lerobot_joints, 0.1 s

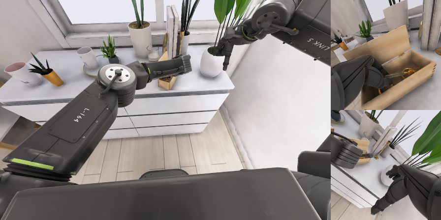R joints 109 64 -88 116 -104 81 -127, 510 -251 235, 0 0 -100, 100 0 0, 81, tips 13 -10 103, 18 89 104, 3 90 105, -11 90 102, -24 88 86. L joints 88 -14 -109 44 55 -81 132, 665 -62 45, 36 -14 -92, -52 -85 -7, 0, tips 13 -29 105, 14 -45 106, 5 -37 56, -8 -35 50, -18 -34 46. Torso joints 605. Camera 125 -7 483, 56 -4 -83, -7 -100 0
{"right_j1.pos": 108.6, "right_j2.pos": 63.9, "right_j3.pos": -87.6, "right_j4.pos": 115.8, "right_j5.pos": -103.6, "right_j6.pos": 80.9, "right_j7.pos": -127.1, "right_grip.pos": 100, "right_thumb_x.pos": 12.5, "right_thumb_y.pos": -10.3, "right_thumb_z.pos": 103.3, "right_index_x.pos": 17.8, "right_index_y.pos": 89.0, "right_index_z.pos": 104.3, "right_middle_x.pos": 3.3, "right_middle_y.pos": 89.6, "right_middle_z.pos": 105.3, "right_ring_x.pos": -10.6, "right_ring_y.pos": 89.9, "right_ring_z.pos": 102.2, "right_little_x.pos": -23.7, "right_little_y.pos": 87.8, "right_little_z.pos": 85.8, "left_j1.pos": 87.6, "left_j2.pos": -14.1, "left_j3.pos": -108.7, "left_j4.pos": 43.7, "left_j5.pos": 54.7, "left_j6.pos": -80.8, "left_j7.pos": 132.4, "left_grip.pos": 0, "left_thumb_x.pos": 12.7, "left_thumb_y.pos": -29.0, "left_thumb_z.pos": 105.2, "left_index_x.pos": 13.9, "left_index_y.pos": -44.5, "left_index_z.pos": 105.9, "left_middle_x.pos": 5.0, "left_middle_y.pos": -37.4, "left_middle_z.pos": 56.4, "left_ring_x.pos": -8.3, "left_ring_y.pos": -35.2, "left_ring_z.pos": 50.1, "left_little_x.pos": -18.2, "left_little_y.pos": -34.0, "left_little_z.pos": 45.7, "t1.pos": 605.0}

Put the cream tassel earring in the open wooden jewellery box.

{"right_j1.pos": 108.7, "right_j2.pos": 63.9, "right_j3.pos": -87.6, "right_j4.pos": 115.9, "right_j5.pos": -103.6, "right_j6.pos": 80.9, "right_j7.pos": -127.1, "right_grip.pos": 100, "right_thumb_x.pos": 12.5, "right_thumb_y.pos": -10.3, "right_thumb_z.pos": 103.3, "right_index_x.pos": 17.8, "right_index_y.pos": 89.0, "right_index_z.pos": 104.3, "right_middle_x.pos": 3.3, "right_middle_y.pos": 89.6, "right_middle_z.pos": 105.3, "right_ring_x.pos": -10.6, "right_ring_y.pos": 89.9, "right_ring_z.pos": 102.2, "right_little_x.pos": -23.7, "right_little_y.pos": 87.8, "right_little_z.pos": 85.8, "left_j1.pos": 88.0, "left_j2.pos": -13.8, "left_j3.pos": -108.4, "left_j4.pos": 44.4, "left_j5.pos": 54.8, "left_j6.pos": -81.2, "left_j7.pos": 132.5, "left_grip.pos": 0, "left_thumb_x.pos": 12.7, "left_thumb_y.pos": -27.6, "left_thumb_z.pos": 104.7, "left_index_x.pos": 13.7, "left_index_y.pos": -45.4, "left_index_z.pos": 105.8, "left_middle_x.pos": 5.0, "left_middle_y.pos": -37.4, "left_middle_z.pos": 56.4, "left_ring_x.pos": -8.3, "left_ring_y.pos": -34.9, "left_ring_z.pos": 50.4, "left_little_x.pos": -17.9, "left_little_y.pos": -34.0, "left_little_z.pos": 45.7, "t1.pos": 605.0}
